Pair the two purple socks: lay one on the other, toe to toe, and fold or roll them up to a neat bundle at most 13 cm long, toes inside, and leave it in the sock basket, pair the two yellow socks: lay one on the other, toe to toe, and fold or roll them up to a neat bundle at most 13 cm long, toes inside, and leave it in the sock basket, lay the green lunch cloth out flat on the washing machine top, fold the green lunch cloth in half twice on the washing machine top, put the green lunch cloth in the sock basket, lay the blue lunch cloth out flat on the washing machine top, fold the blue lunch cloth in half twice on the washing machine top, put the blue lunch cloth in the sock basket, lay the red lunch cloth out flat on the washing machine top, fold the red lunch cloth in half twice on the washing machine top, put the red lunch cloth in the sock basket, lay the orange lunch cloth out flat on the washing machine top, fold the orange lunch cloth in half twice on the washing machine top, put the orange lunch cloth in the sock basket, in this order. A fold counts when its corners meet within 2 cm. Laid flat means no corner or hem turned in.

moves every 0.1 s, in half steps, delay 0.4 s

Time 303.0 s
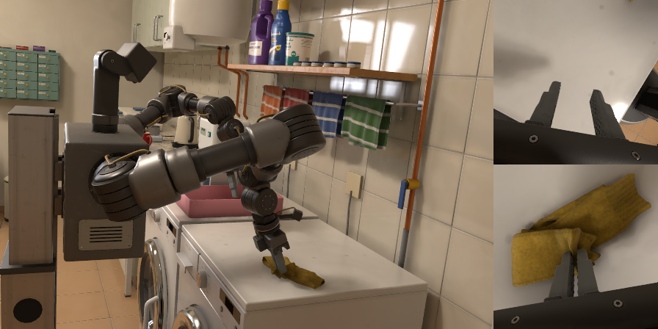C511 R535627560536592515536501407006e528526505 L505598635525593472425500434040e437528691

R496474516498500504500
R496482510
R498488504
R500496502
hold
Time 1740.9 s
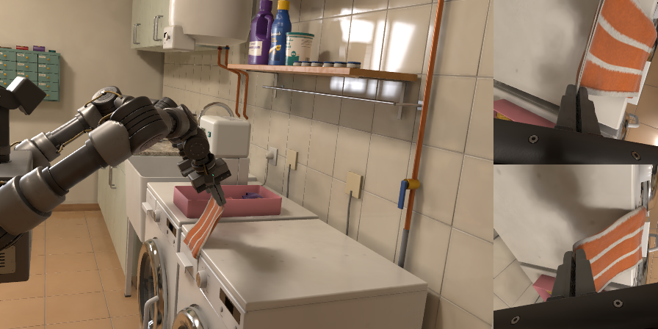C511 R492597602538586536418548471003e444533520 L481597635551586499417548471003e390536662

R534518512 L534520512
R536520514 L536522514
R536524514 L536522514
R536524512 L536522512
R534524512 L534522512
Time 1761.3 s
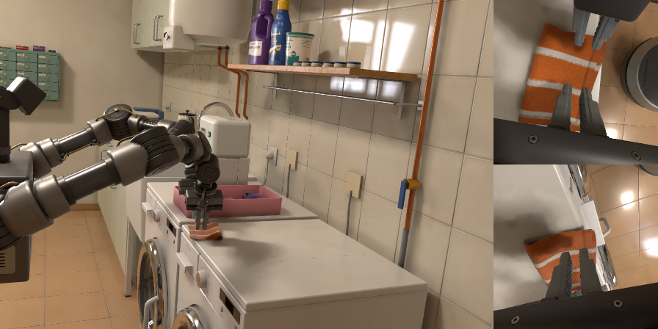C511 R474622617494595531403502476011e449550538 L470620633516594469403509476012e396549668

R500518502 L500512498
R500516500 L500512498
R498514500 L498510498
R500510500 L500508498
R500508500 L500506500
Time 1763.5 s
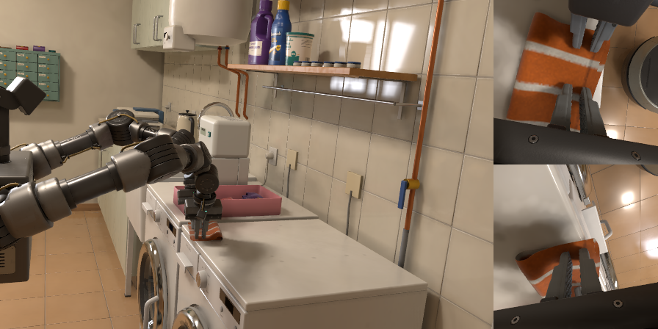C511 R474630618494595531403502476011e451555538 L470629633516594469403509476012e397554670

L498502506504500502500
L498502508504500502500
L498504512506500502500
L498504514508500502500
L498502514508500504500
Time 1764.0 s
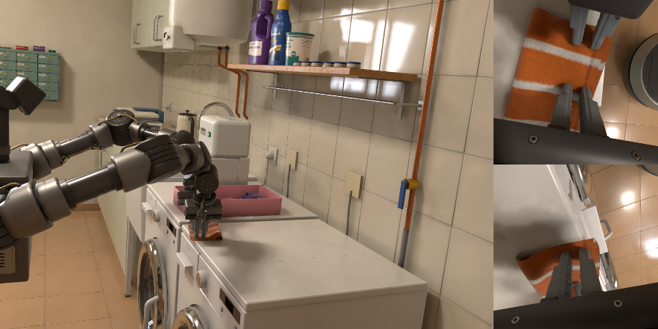C511 R474630618494595531403502476011e451555538 L470629634515595472403509476012e397554669

L496502516508500504500
L496504518508500504500
L496502518510500502500
L498502516510498502500
L498504516508498502500
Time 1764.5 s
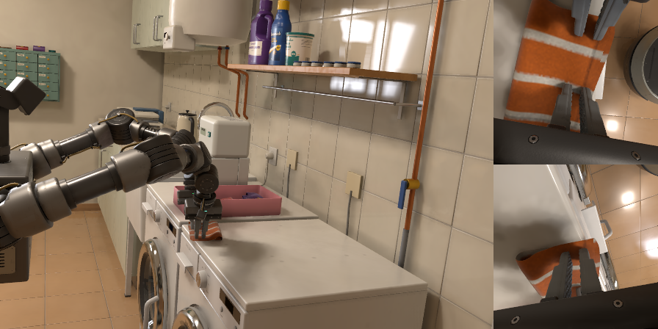C511 R474630618494595531403502476011e451555538 L469629637513597477403508477012e398552667

L498504514508500504500
L496502516508500504500
L496502516508500502500
L496502518508500502500
L496504518508500504500
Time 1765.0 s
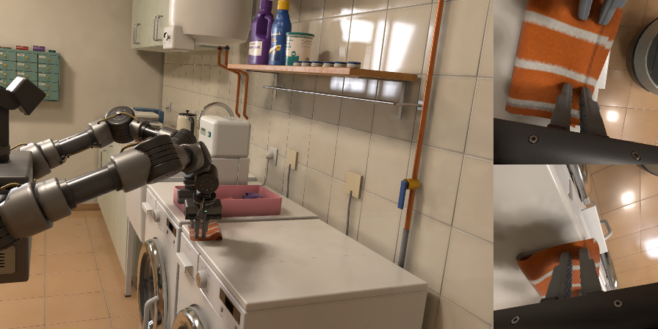C511 R474630618494595531403502476011e451555538 L468630641511598484403507476012e398551665

L498502512506500502500
hold
hold
hold
L502502500
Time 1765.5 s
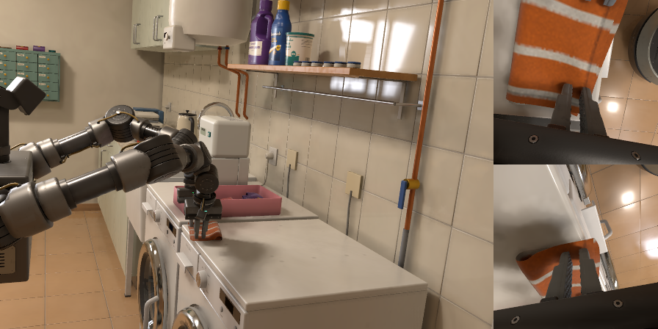C511 R474630618494595531403502476011e451555538 L467630645509599490403506477012e399549662

hold
L500502506504500502500
L498502512506500502500
L498504514508498502500
L496504514506498502500
L498502512506500502500
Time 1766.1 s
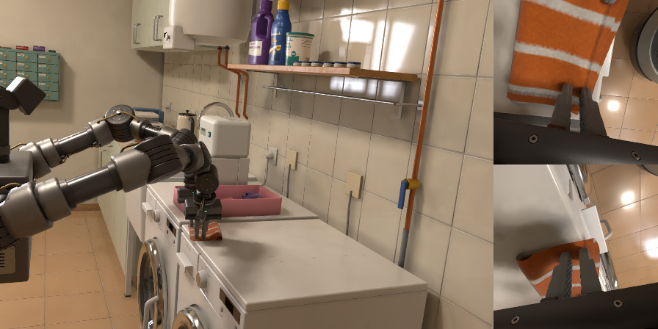C511 R474630618494595531403502476011e451555538 L467630645509599491403507477012e399549662

L498502508
L500502504
hold
L500500502
L500496500
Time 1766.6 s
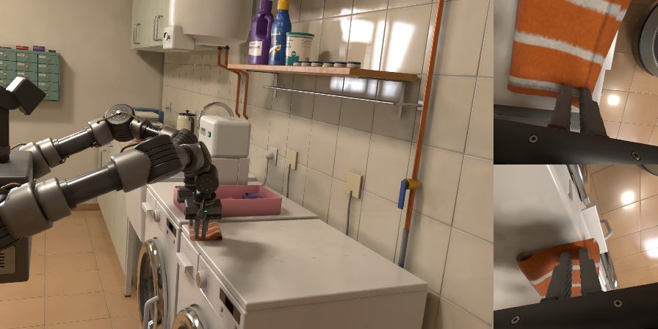C511 R474630618494595531403502476011e451555538 L466630648507600496403506477012e399549660

R500500498 L500490500
R500496498 L502484500
R500490498 L502482500
R500484498 L500480498500500500503
R500480500 L500480498
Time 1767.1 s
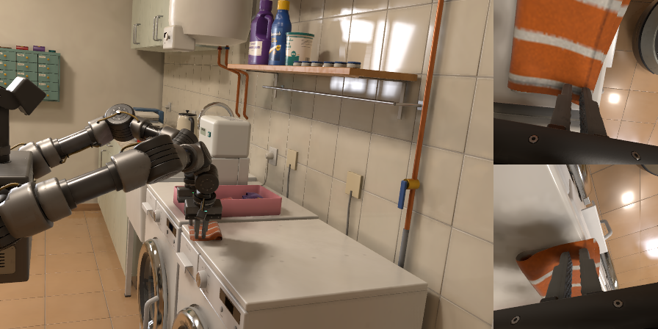C511 R474630618494595531403502476011e451554538 L466629648507600497403506477012e399548660

R500480500500500500504 L502480500500500498504
R502480500500500498500 L506480502500498494500
R504478500498500494505 L508478500500498490503
R506474502498500490500 L510476500498498488500
R508472502498498486504 L510476500498500486503
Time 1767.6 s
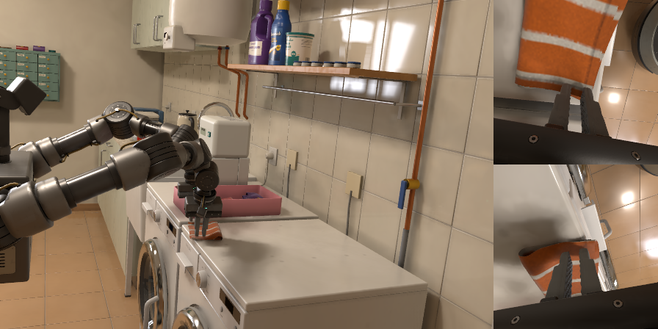C511 R474626617494595531403502476011e450552538 L467625648507600497403506477019e398546659

R510474502498498484500 L512478500498500486500
R512474502498498482504 L512480500498498486503
R512476502498498482500 L512480500498498486500
R510478500498500484503 L510482500498498488503
R508484500498500486500 L508486498500500492500
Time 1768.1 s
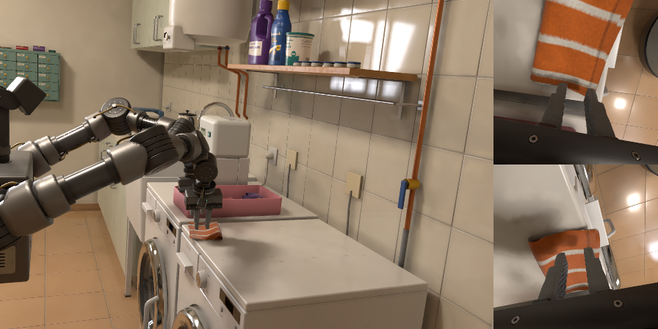C511 R476620618501595530404509475023e447547539 L469619648517598496404515476025e394543663

R506490500498500490500 L504492500500500494500
L502496500
hold
hold
R500500500
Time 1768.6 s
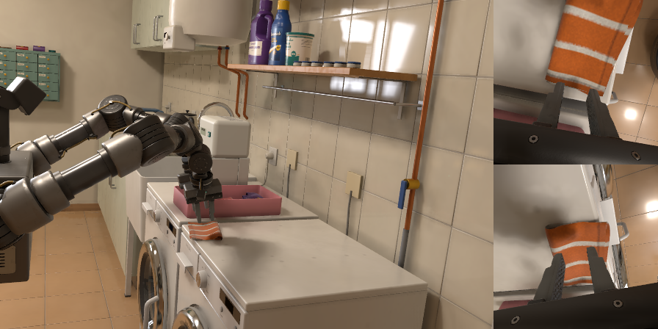C511 R478615618514595528406522474030e444543540 L472615648526596495406524474031e392541666

hold
R500500500500500500494 L502502500500500500494
R502502502 L504504500
R506506504498502502488 L508506498498504502490
R510512508498506502500 L512510498496506504500
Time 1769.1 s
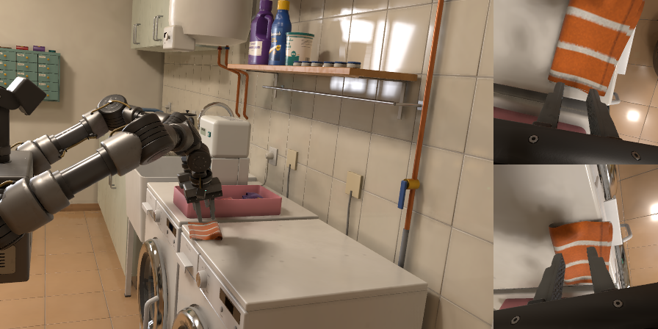C511 R478615618515595528406523474030e444543540 L472615648527596495407525474031e391541667

R512514510498506504494 L516514498496506504494
R512518510498506504500 L518518498496506506500
R512520510498508504496 L518520496496508506496
R512522508498508504500 L518520496496508504500
R510520508498506502494 L516520498498506504494
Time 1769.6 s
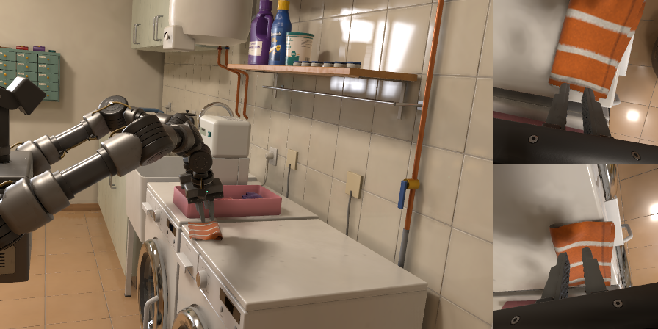C511 R479616619515595526405521476018e444544543 L473616648526596493406524476018e393543666

R506518506498504502500 L510520500498504504500
R504518504 L506520500
R502518502 L504518500
R500518500e504504498 L502518500
R500518500e504504496 L500516500
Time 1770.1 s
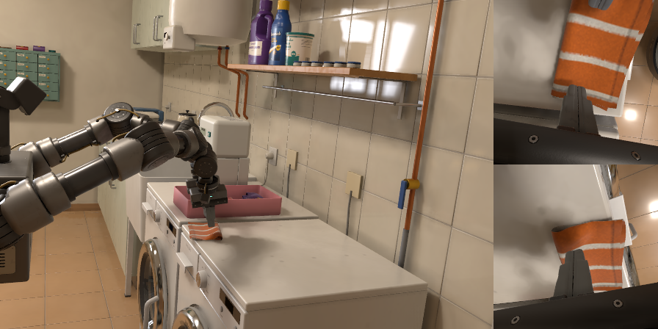C511 R483621621513596524403518481000e443550549 L478621647520597488403518481000e399549660

R500516500e504504498 L498516500
R500516500 L498514500
R500512500 L500514500
R500510500 L500510498
R500506500 L500508498
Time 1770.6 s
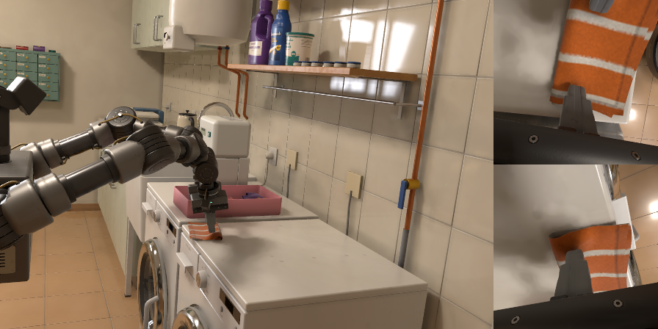C511 R483626622513596524403517482000e444552550 L479626647520597488403517482000e400551661

R500506500 L500506500
R500504500 L500506500
R498504500
hold
hold
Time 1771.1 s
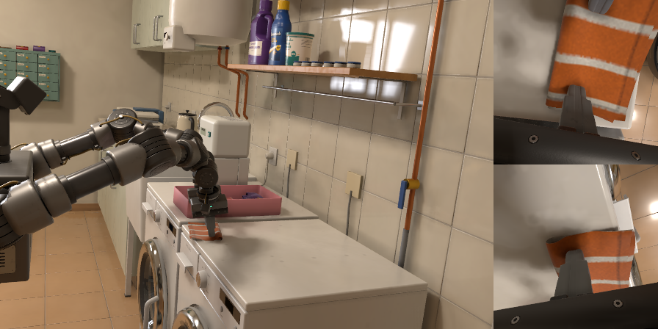C511 R483629622513596523403517482000e445553550 L479629647520597488403517482000e401553662

R502500498
R504500498 L502502498
R506500494 L504502494
R508500492500498500500 L506502490500498500500
R510500490500496500500 L506500490500496500500
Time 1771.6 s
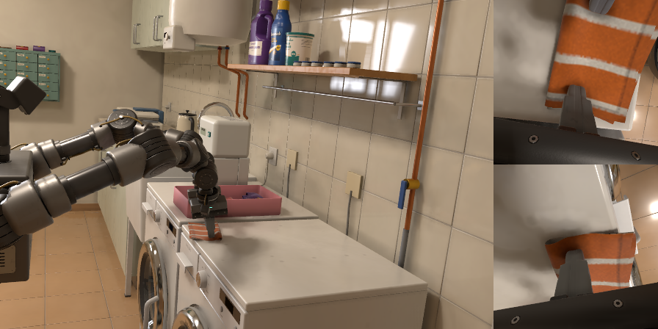C511 R483629622513596523403517482000e445553549 L479629647520597488403517482000e401553662

hold
L502502498
hold
hold
R508502492500498500500 L506500492500498500500
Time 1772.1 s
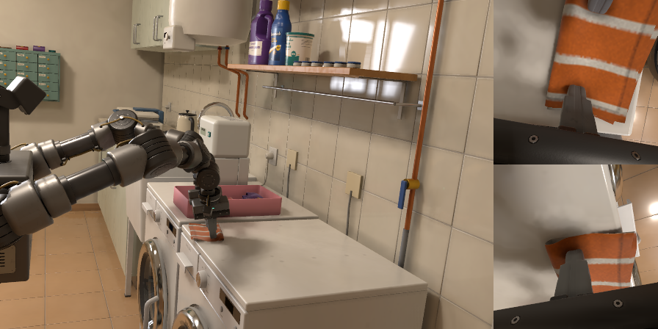C511 R485629620512596524404517480000e446553548 L480629645520597488404517480000e402553660

R516502486500496500500 L512500486500496500500
R522500480500494500500 L516502480500494500500
R522500480500494500500 L516502476500494500500
R522500480500492500500 L516500476500492500500
R522500480500492500500 L516502476500492500500
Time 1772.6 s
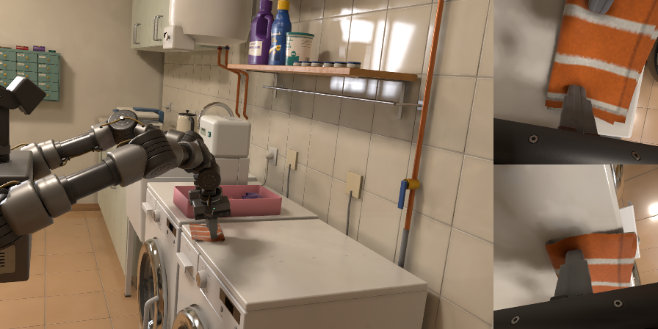C511 R486630619512596524404517479000e446553548 L480629645520597488404518479000e402553659

R524500480500492500500 L516502478500492500500
R524500480500494500500 L518500478500494500500
R520500482500494500500 L516500480500494500500
R518500482500494500500 L514502480500494500500
R516500484500494500500 L512502484500494498500
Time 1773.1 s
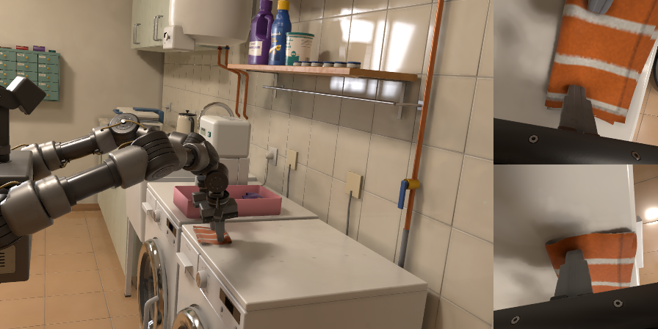C511 R492629614510596525405517472000e448554544 L485629638521597490405517473000e406555651

R514500488 L510500486
R510500492500498500500 L508500492500498500500
R508500496500498500500 L506502494500498500500
R504500496
hold
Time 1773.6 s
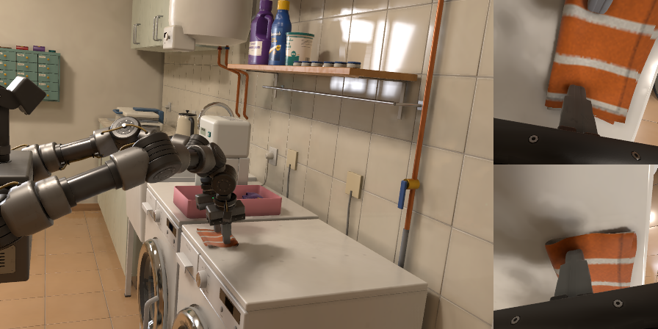C511 R496629610509596525407517468000e449554542 L488629634521597491407518468000e408557646

R500498500 L500498500
R500494502 L500494500
R500490500 L500490500
R498486500 L500486500
R498482500 L500482500
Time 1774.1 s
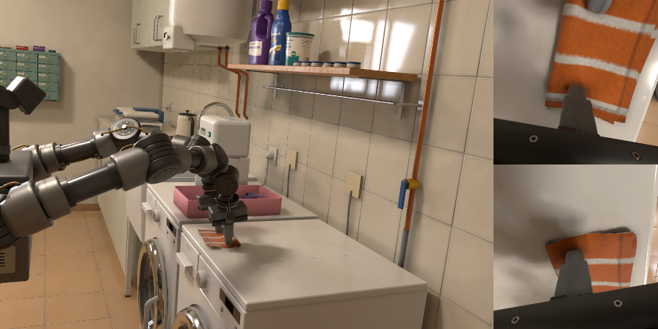C511 R497629609509596525407517467000e450555542 L489629633522597491407518467000e409558644

R500480500 L500480500
R502478500 L500478500
R502476500 L502476500
R502472500 L504472502
R504468502 L504470502
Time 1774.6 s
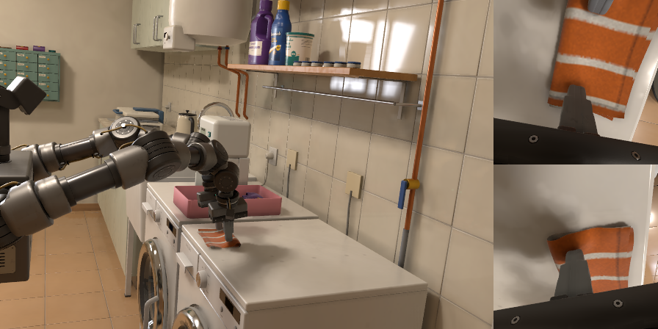C511 R497626609509596525407517467000e449553542 L489626633522597491407518467000e408556643

R504468502 L504468502
R504472504 L504472502
R504478502 L502478502
R502484500 L502484500
hold
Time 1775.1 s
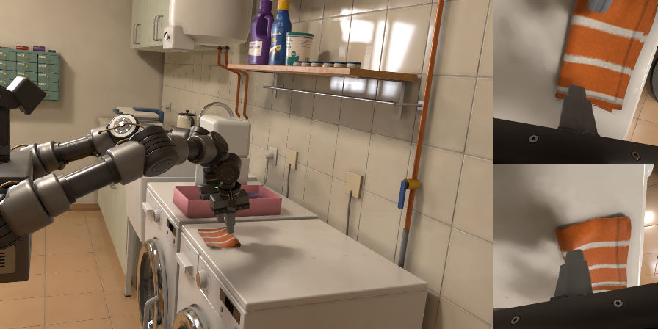C511 R498619609509596525407517467000e446550544 L490619633522597491407518467000e408554639

R500498500
L500500500
hold
hold
R496500498500500498510 L496500498500500498510
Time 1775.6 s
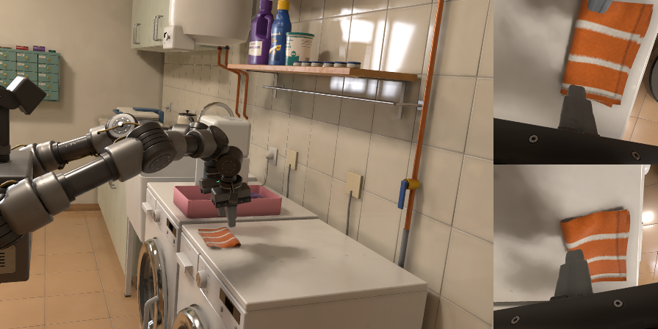C511 R499615609509596525407517467000e445549546 L490615634522597491407518467000e408553637

R492500496502500496508 L492502498502500496508
R486500494502500492500 L484502498502498494500
R480500492504500488500 L478500494504500490510
R474500490506500486504 L474496492506500486500
R470498488506500484506e508476440 L470496490506500484506
R470500488506500484500e504476446 L470498488506500482500
R470500488506500482503 L470500490506500482503e472490560
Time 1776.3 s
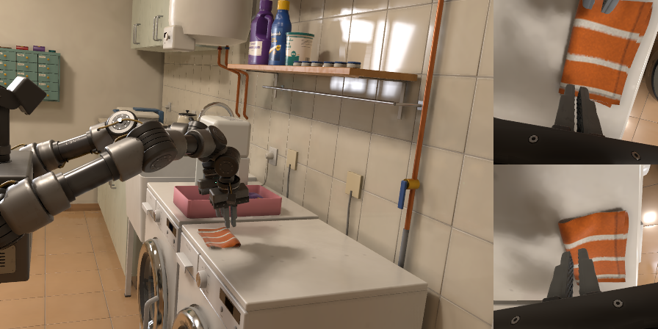C511 R497616609512596526408521467006e447546539 L488616633525597492408521467006e405549644

R472502488506500482500 L472502490506500482500
R476502490508498482500 L474504490506500484500
R478504490508500482500 L478502490506502482500
R480504490508500482504 L480504492506500480504
R480508492506500480500 L480508492506500480500
